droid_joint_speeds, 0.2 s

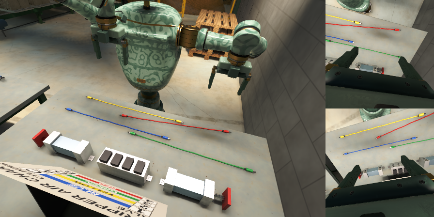R joints 131 13 -99 91 -91 109 -140, 411 -13 1225, 0 0 -100, 0 100 0, 110. L joints 103 87 -73 113 159 -147 87, 346 454 1163, 0 0 -100, 0 100 0, 110. Torso joints 364. Base. Camera 946 337 1532, -72 -16 -68, -29 96 7

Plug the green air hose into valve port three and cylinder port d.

[0.00, 0.00, 0.01, 0.01, 0.00, 0.00, 0.01, 0.00, 0.00, 0.02, 0.00, 0.01, 0.00, 0.00, -0.01, 0.00, 0.000, 0.123, 0.118, 0.00]
